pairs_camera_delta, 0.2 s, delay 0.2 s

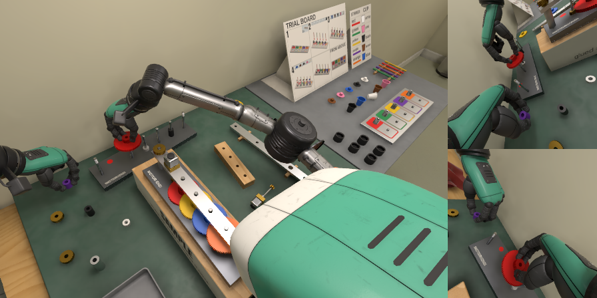R -266 -34 683, -8 66 75, -93 -32 18, 16, tips 14 31 125, 24 62 126, 7 61 125, -10 43 56, -22 42 50. L -395 85 627, -8 66 75, -48 63 -61, 11, tips 15 -33 125, 24 -58 126, 6 -59 126, -10 -41 59, -21 -40 53. Base. Camera 621, 8 -66 -75

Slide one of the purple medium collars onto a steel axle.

R: position x=-1 y=+1 z=+0 rotation rx=+0.3 ry=+0.1 rz=+0.6 grip=-15 thumb thumb_x=+1 thumb_y=+10 thumb_z=-3 index index_x=-1 index_y=-6 index_z=-2 middle middle_x=+0 middle_y=-3 middle_z=-1 ring ring_x=+0 ring_y=-1 ring_z=+0 little little_x=+0 little_y=+0 little_z=+0 | L: position x=+0 y=+0 z=+0 grip=-11 thumb thumb_x=+1 thumb_y=-8 thumb_z=-2 index index_x=-1 index_y=+3 index_z=-1 middle middle_x=+0 middle_y=+4 middle_z=-2 ring ring_x=+0 ring_y=+0 ring_z=+0 little little_x=+1 little_y=+0 little_z=+0 | base forward=+0 left=+0 turn_left=+0.0
